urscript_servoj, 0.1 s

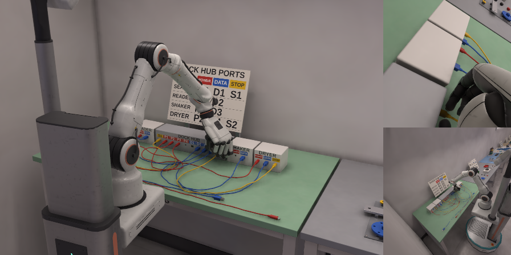R joints 9 29 100 -46 64 98, 617 -160 34, 11 22 -97, -25 -94 -24, 8, tips 25 45 154, 25 86 157, 9 62 104, -14 58 93, -30 56 83. Torso joints 521. Base. Camera -1066 -736 831, 87 36 -35, 38 -92 -1
servoj([0.1586, 0.5106, 1.7518, -0.8033, 1.1097, 1.7073])
rq_move(240)
set_thumb([0.025, 0.045, 0.154])
set_index([0.025, 0.086, 0.157])
set_middle([0.009, 0.062, 0.104])
set_ring([-0.014, 0.058, 0.093])
set_little([-0.030, 0.056, 0.083])
set_torso([0.521])
set_base([0.000, 0.000, 0.0000])

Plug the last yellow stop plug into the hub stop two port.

servoj([0.1531, 0.4410, 1.8258, -0.8057, 1.1068, 1.7117])
rq_move(239)
set_thumb([0.024, 0.044, 0.155])
set_index([0.025, 0.087, 0.157])
set_middle([0.009, 0.062, 0.105])
set_ring([-0.014, 0.058, 0.094])
set_little([-0.030, 0.056, 0.084])
set_base([0.000, 0.000, 0.0002])
